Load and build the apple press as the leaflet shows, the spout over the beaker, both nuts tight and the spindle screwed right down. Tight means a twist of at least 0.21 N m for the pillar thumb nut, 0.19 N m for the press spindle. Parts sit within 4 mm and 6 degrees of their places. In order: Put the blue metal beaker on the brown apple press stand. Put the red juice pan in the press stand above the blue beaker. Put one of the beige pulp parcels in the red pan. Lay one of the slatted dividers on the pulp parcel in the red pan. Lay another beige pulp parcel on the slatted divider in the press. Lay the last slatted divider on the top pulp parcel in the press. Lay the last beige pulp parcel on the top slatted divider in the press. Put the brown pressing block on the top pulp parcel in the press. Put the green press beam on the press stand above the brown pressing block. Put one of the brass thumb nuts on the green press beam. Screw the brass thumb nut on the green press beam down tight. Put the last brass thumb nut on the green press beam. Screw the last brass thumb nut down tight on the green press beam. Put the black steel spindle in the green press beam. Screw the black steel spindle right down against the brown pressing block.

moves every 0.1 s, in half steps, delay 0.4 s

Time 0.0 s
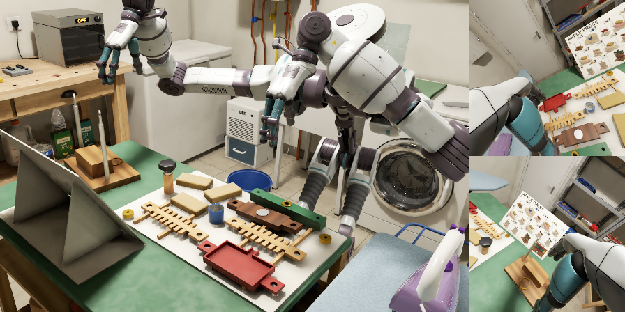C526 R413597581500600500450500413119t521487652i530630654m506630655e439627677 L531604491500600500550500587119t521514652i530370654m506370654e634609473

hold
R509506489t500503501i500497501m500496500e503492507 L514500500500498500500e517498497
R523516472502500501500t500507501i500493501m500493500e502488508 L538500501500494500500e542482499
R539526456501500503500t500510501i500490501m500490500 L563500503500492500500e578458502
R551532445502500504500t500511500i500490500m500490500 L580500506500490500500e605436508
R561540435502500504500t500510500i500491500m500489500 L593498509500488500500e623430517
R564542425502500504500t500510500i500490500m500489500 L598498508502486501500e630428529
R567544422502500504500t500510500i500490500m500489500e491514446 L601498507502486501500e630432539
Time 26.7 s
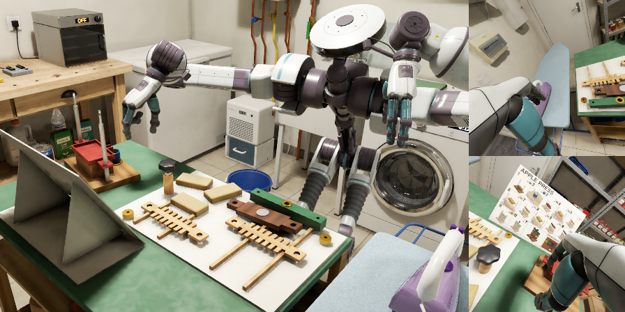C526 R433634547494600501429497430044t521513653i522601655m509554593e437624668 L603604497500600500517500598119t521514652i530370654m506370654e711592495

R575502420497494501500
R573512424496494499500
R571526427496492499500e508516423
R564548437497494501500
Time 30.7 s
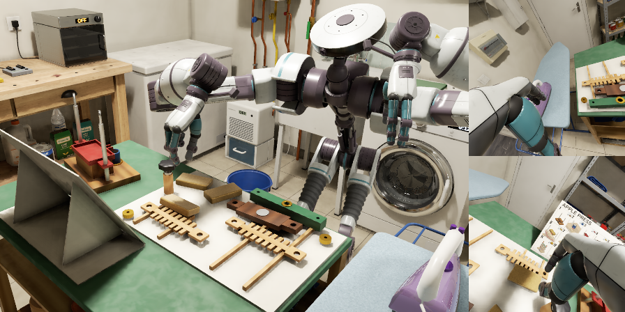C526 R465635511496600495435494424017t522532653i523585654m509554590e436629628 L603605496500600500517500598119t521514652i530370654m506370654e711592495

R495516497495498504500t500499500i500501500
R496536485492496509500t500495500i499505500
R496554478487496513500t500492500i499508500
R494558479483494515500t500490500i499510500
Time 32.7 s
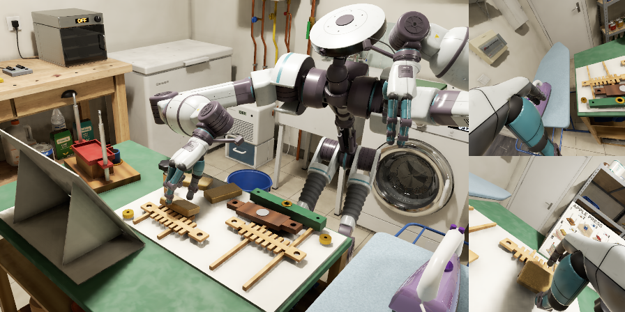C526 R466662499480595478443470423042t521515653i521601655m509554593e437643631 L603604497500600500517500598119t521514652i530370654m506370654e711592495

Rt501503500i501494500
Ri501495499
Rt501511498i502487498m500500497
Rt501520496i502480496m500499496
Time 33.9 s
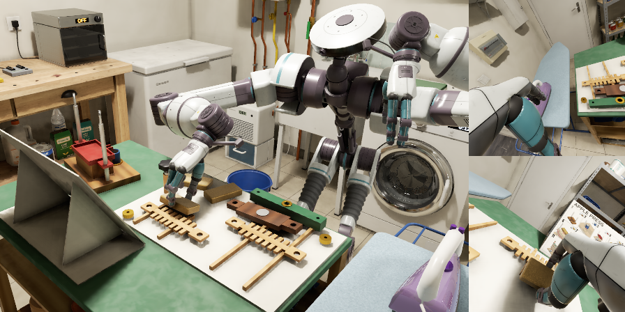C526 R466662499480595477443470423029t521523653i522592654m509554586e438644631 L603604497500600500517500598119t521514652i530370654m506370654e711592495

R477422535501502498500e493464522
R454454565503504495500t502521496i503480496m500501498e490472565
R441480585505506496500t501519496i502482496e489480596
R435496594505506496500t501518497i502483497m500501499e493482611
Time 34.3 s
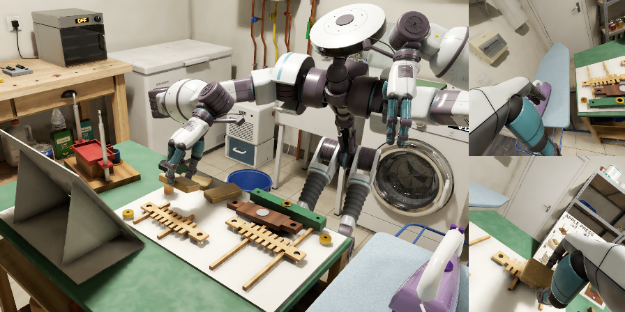C526 R466643499480595477443470423029t521523653i522591655m509554581e437636628 L603604497500600500517500598119t521514652i530370654m506370654e711592495

R436502592506506494500t501517497e498482614
R437502590506506494500i502484497
R437500590503506495500
R434500591503506495500t501516497
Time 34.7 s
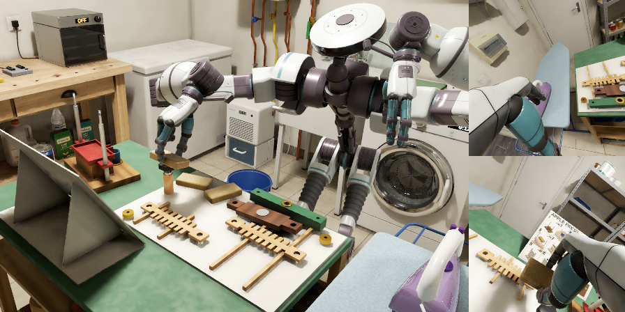C526 R456634514482596480440473425030t521523653i522591655m509555579e435630640 L603604497500600500517500598119t521514652i530370654m506370654e711592495

R432498591506508494500
R429498588506508494500
R429498585506506494500
R427500584506506494500t501518497
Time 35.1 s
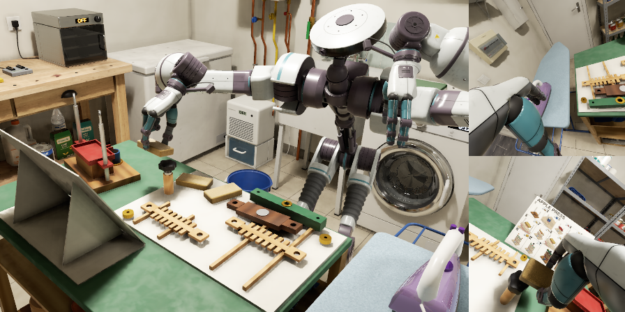C526 R443635534484597484436477427030t521523653i522591655m509555579e436626665 L603604496500600500517500598119t521514652i530370654m506370654e711592495

R427500584503506495500
R423500579503506495500
R416510547503506495500
R410520509503508495500
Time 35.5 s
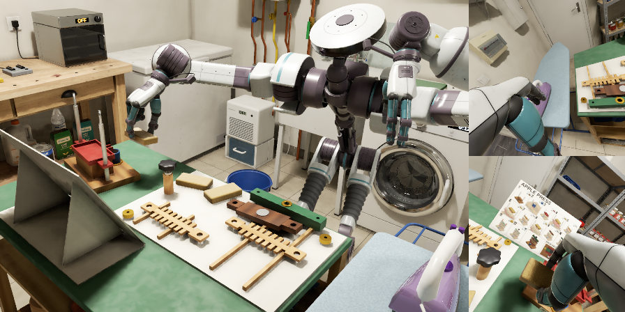C526 R428635553488599489432483429030t521523653i522591655m509555579e442620687 L603604497500600500517500598119t521514652i530370654m506370654e711592495

R407530474506508494500
R410532454505506496500
R427530451504506498500e470528434
R443524459503506499500e478522442
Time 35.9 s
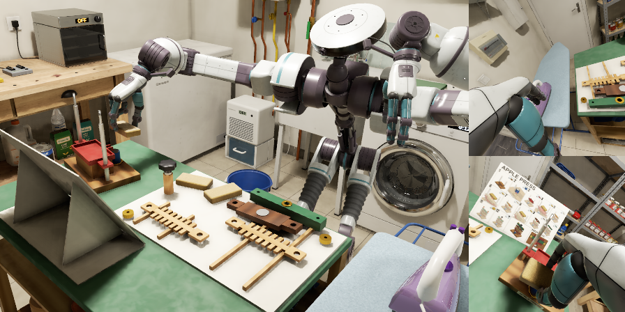C526 R408637567492599492427488432030t521523653i522591655m509555579e448615700 L603604497500600500517500598119t521514652i530370654m506370654e711592495

R460512471502504501500e484514456
R474510478
R486504486
R497502493500500500500
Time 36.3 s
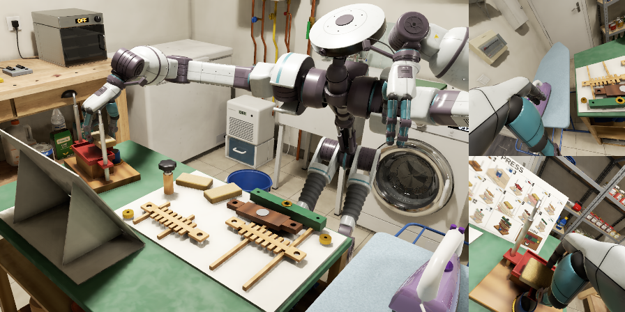C526 R393643559495600495424493435030t521523653i522591655m509555579e443620689 L603604496500600500517500598119t521514652i530370654m506370654e711592495

R500498500
hold
hold
R500500500
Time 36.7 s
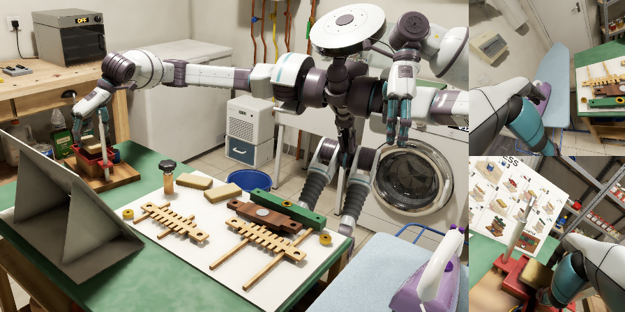C526 R387645555495600496424494436030t521523653i522591655m509555579e440622682 L603604496500600500517500598119t521514652i530370654m506370654e711592495

R500502500499500502500
R501506498495500504500
R503510499492502504500
R503510499
R503510499
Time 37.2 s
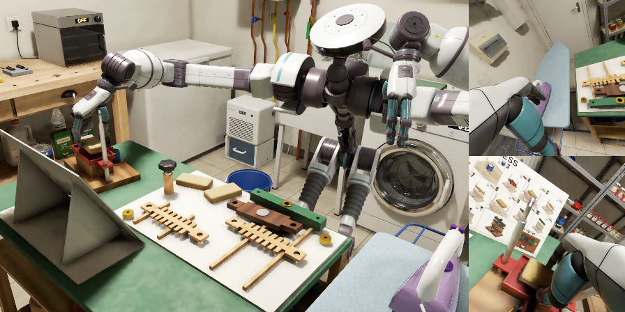C526 R387645555496600496424494436030t521523653i522591655m509555579e440622682 L603604497500600500517500598119t521514652i530370654m506370654e711592495

R501512498
R501512498
hold
R500498500
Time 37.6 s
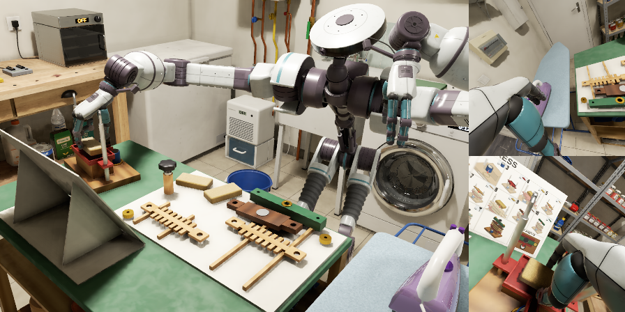C526 R388647555493599492423490437030t521523653i522591655m509555579e441622684 L603604497500600500517500598119t521514652i530370654m506370654e711592495

R499498502t502517497i502482497
hold
hold
hold
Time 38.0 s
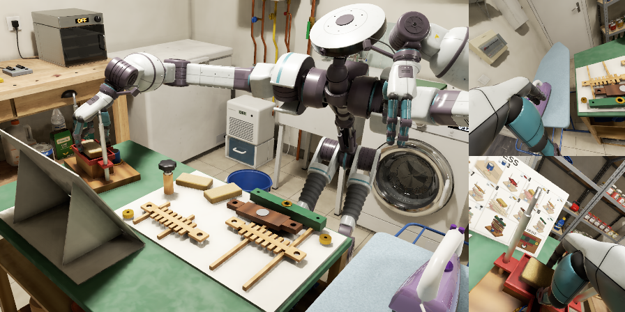C526 R388648554493599492423490437030t521524653i522592655m509555579e441622684 L603604496500600500517500598119t521514652i530370654m506370654e711592495

hold
R503498499
R504498498t501513498i502486498
Rt500504500i500495500
Rt500499500i500501500
R502496501
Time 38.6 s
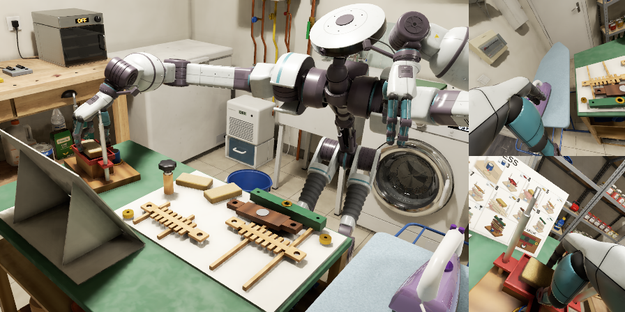C526 R388648554493599492423490437030t522524653i522592655m509555579e441622684 L603604497500600500517500598119t521514652i530370654m506370654e711592495

Ri500501500
R500496500t500499500
R500494500t500498500i500503500
R502474501t500494500i500506500m500499504
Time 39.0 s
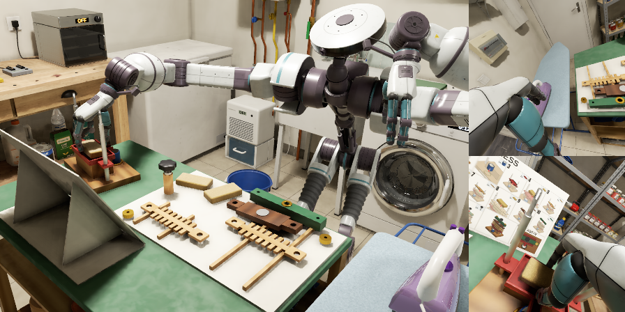C526 R388648554493599492423490437032t521522653i521594655m509555579e441622684 L603604497500600500517500598119t521514652i530370654m506370654e711592495

R507454504t500492500i500509500m500500507
R530452520500498500500t500490500i500510500m500500507
R559464537501496498500t500499500i500499500m500500508
R582474550503496499500t500499500i500499500m500500507
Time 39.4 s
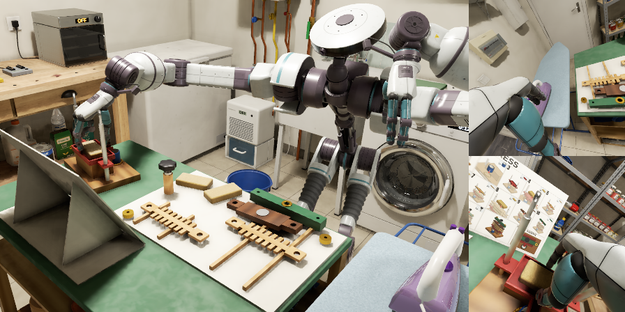C526 R388647554493599492423490437035t521520653i521596655m509555579e441622684 L603604497500600500517500598119t521514652i530370654m506370654e711592495

R595482545501496498500m500499505
R601486517502494497500m500500503
R601490486505494496500
R597496452505494496500
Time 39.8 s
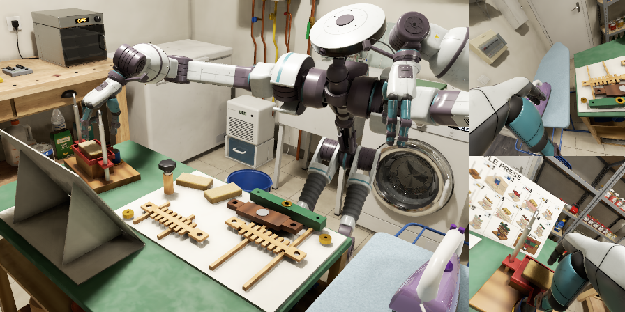C526 R397638560493599492424490436045t521513653i521603655m509555589e443620688 L603604496500600500517500598119t521514652i530370654m506370654e711592495

R588500429503494495500
R578500415e465528395
R567500410504496498500e467522387
R562498404504496498500e472522380
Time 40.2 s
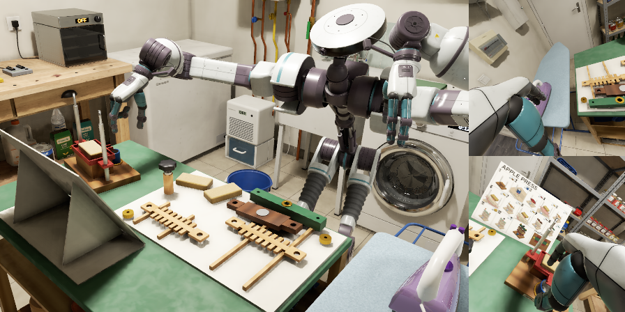C526 R421634560494600494427491432045t521513653i521602655m509555593e444618691 L603604497500600500517500598119t521514652i530370654m506370654e711592495

R558500402502496497500e479528377
R554502401501494498500e488522374
R550502401503494499500e494516380
R549500398503496499500
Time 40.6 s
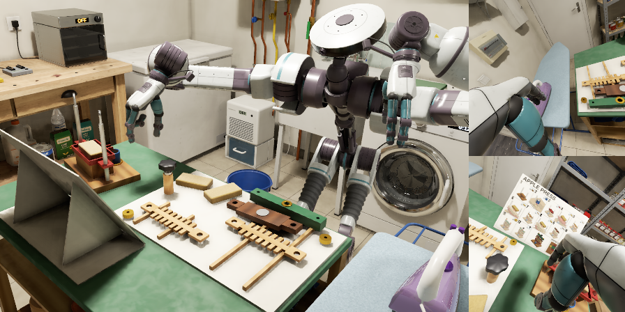C526 R435634543496600495429494430045t521513653i521602655m509555593e438623674 L603604497500600500517500598119t521514652i530370654m506370654e711592495

R550500396503496499500
R548504395501496498500
R547512397501494498500e518506394
R542526401500494500500e521506404
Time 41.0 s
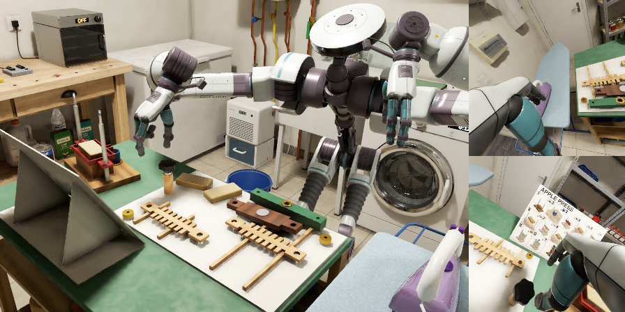C526 R446635521498600497431497428045t521513653i521602655m509555593e435627647 L603604497500600500517500598119t521514652i530370654m506370654e711591495

R536540406502494501500e523512415
R530564419e522526435
R523580436e519536457
R514584461e511540483
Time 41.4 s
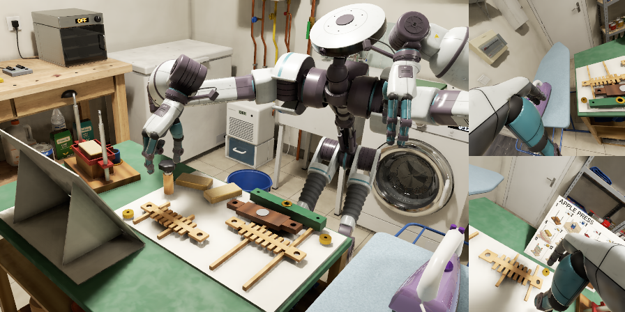C526 R456636499500600499434499425045t521513653i521602655m509555593e437629621 L603604496500600500517500598119t521514652i530370654m506370654e711592495

R507576483e504538505
R502562497e500532514
R500544500498500499500e499520512
R499524502
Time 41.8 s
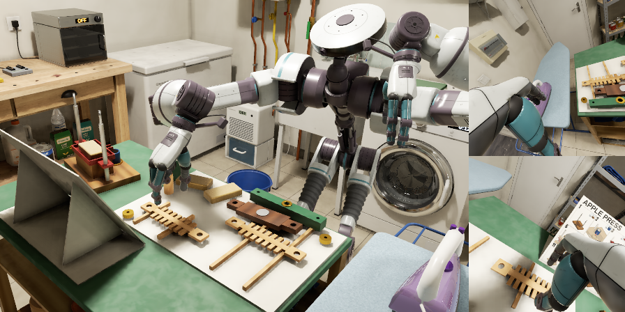C526 R462650482500600501435501424045t521513653i521603655m509555593e442634605 L603604496500600500517500598119t521514652i530370654m506370654e711592495

hold
R500500500
hold
R500502500
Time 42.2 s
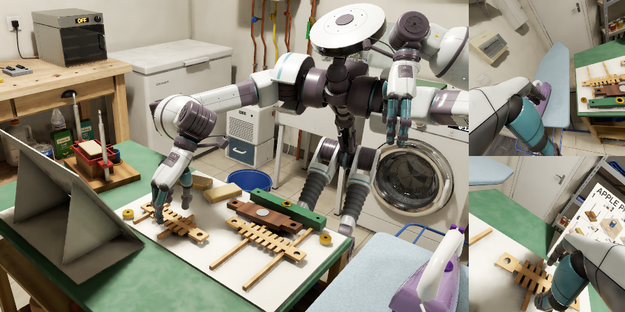C526 R463662481500600500435500424045t521513653i521603655m509555593e443640606 L603604497500600500517500598119t521514652i530370654m506370654e711592495

R502512501500498500500
R501520503
R499520502
R500516500t500502500
R502510501t500505500i500496500
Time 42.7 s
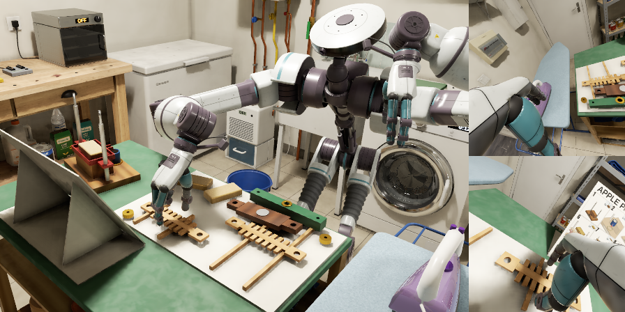C526 R463663481500600500435500424045t521513653i521603655m509555593e443640606 L603604497500600500517500598119t521514652i530370654m506370654e711592495

R502506501t500509500i500493500
Rt500510500i500490500
Rt500504499i500497499
Rt500510498i501490498m500500497
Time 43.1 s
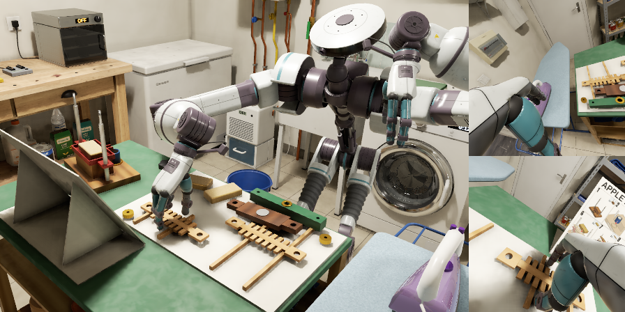C526 R463667481500600500436500423045t521513653i521603655m509555593e443642607 L603604497500600500517500598119t521514652i530370654m506370654e711592495

Rt501519497i502481497m500499496
Rt502524496i503477496
Rm500500496
R500496500t502526495i503475495m500500496
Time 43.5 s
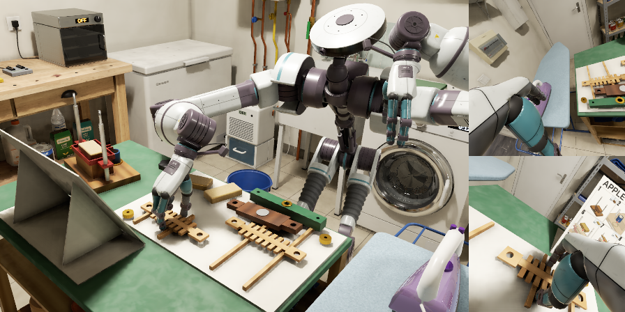C526 R463667481500600500436500423034t521521653i521596654m509555592e443643608 L603604497500600500517500598119t521514652i530370654m506370654e711592495

R500480500t502525495i503476495m500500496
R498460503t502524495m500500496
R489442512i503477496m500500496
R477430523500502500500t502523496i503478496m500500496e488464514
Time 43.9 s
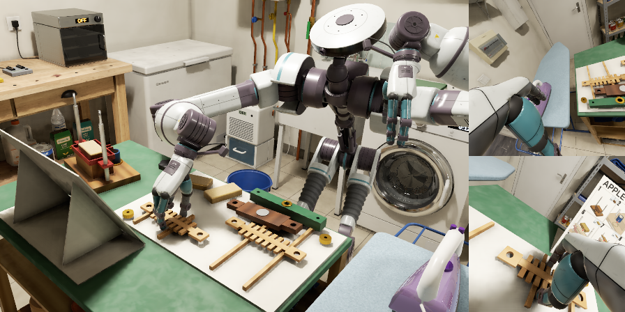C526 R463667481500600500436500423032t521522653i521595654m509554587e443643608 L603604497500600500517500598119t521514652i530370654m506370654e711592495

R466420533t502522496m500500497e486456522
R456414540500504500500m500501498e486458529
R454410544500504500500i503479496m500501498e486460532
R453410545500504500500t502521496m500501499e488460528
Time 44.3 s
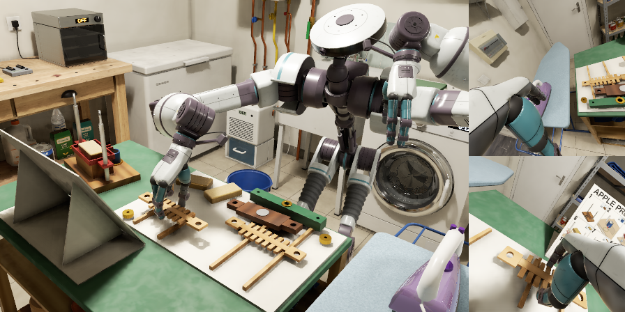C526 R461656484500600500436500424031t521523653i521595654m509554582e441638608 L603604496500600500517500598119t521514652i530370654m506370654e711592495

R452406543501504498500e491458521
R451406542503504499500e492456519
R451408542502504501500e494458516
R453412541500506500500e495460518
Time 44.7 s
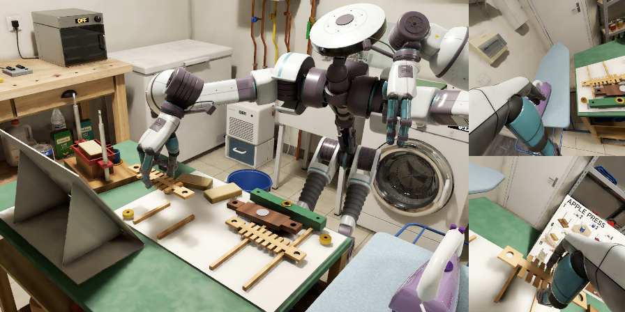C526 R451637493500600499433499425032t521522653i521595654m509555579e438629615 L603604497500600500517500598119t521514652i530370654m506370654e711592495

R455412542500506500500
R456414545
R449432555502504501500
R438452564
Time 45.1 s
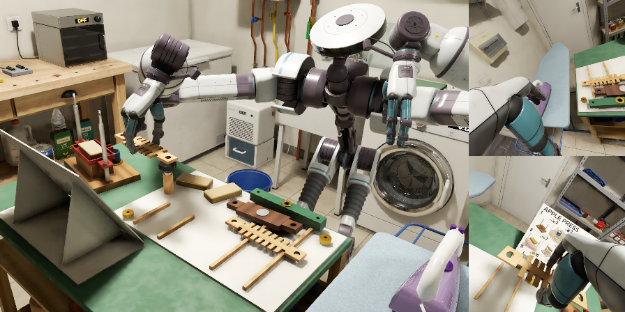C526 R441617502500600500431500428032t522522653i521595654m509555579e437620619 L603604497500600500517500598119t521514652i530370654m506370654e711592495

R424476570500504500500e490492561
R419492574500506500500e491498571
R417502574500506500500e493502572
R418502573500504500500e495504569
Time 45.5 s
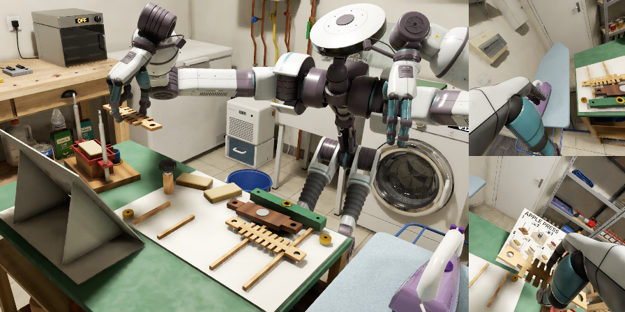C526 R431603512500600500429500429032t522522653i521595654m509555579e436615623 L603604496500600500517500598119t521514652i530370654m506370654e711592495

R419500574500504500500e498504568
R424498574499504502500
R426500575502504501500
R427504569502504501500
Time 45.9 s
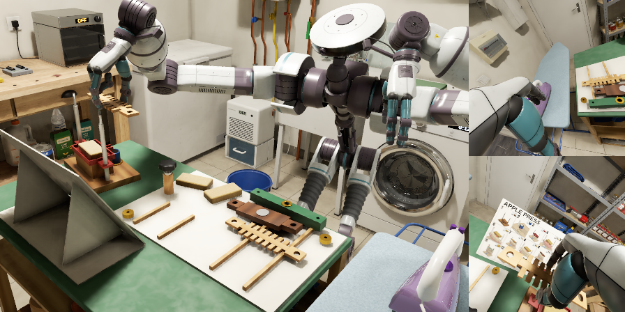C526 R414601529500600500427500432032t522522653i521595654m509555579e435614637 L603604497500600500517500598119t521514652i530370654m506370654e711592495

R438506557500504500500
R450512546500504500500
R470520530
R484524516
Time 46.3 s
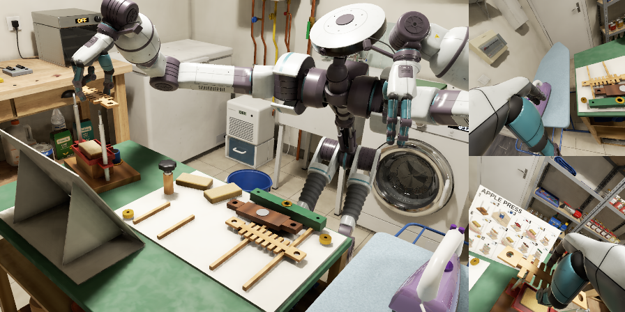C526 R398601545500600500425500434032t522522653i521595654m509555579e435615651 L603604497500600500517500598119t521514652i530370654m506370654e711592495

R497516505
hold
hold
R500500500
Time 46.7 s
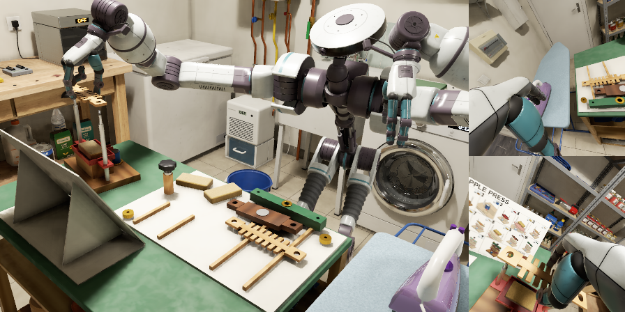C526 R388605554500600500423500436032t522522653i521595654m509555579e435616659 L603604497500600500517500598119t521514652i530370654m506370654e711592495

R500502500
R500506500
R501510498502500501500
R501518498
R501528498e502500516
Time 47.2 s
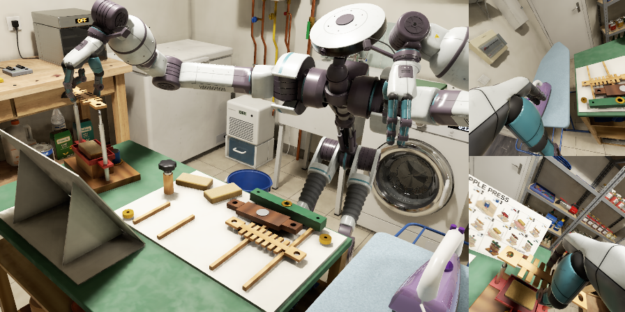C526 R388606554500600500423500436032t522522653i521595654m509555579e435617661 L603604497500600500517500598119t521514652i530370654m506370654e711592495

R500538500
R501544503
R501540503
R502530501
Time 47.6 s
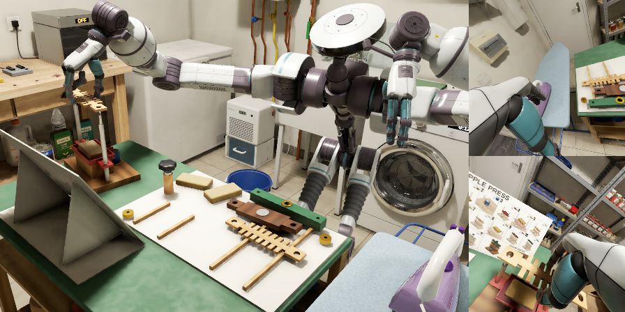C526 R388608554499600501423500436032t522522653i521595654m509555579e436618662 L603604497500600500517500598119t521514652i530370654m506370654e711592495

R500528500
R498536499
R498558499
R499580502
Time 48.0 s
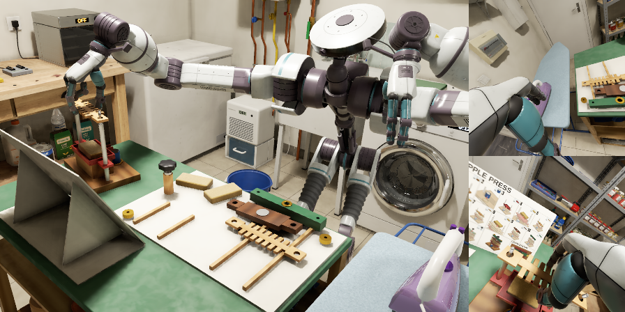C526 R388617554499600501423500436032t522522653i521595654m509555579e436619667 L603604497500600500517500598119t521514652i530370654m506370654e711592495

R497590501
R497586501
R500564500
R500538500
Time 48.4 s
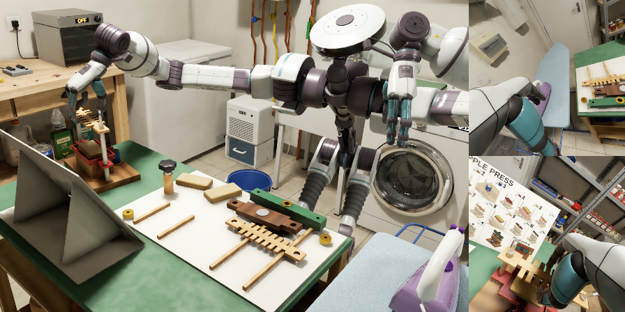C526 R388626554499600501423500436032t522522653i521595654m509555579e437621670 L603604497500600500517500598119t521514652i530370654m506370654e711592495

R500520500
R500516500
hold
R500502500
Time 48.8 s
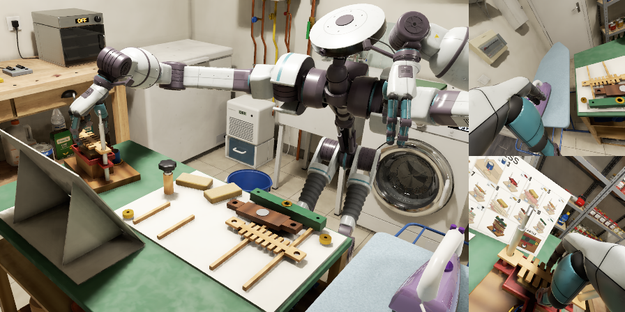C526 R388643554499600501423500436032t522522653i522594654m509555579e439624676 L603604497500600500517500598119t521514652i530370654m506370654e711592495

hold
hold
hold
Rt500517497i502484498
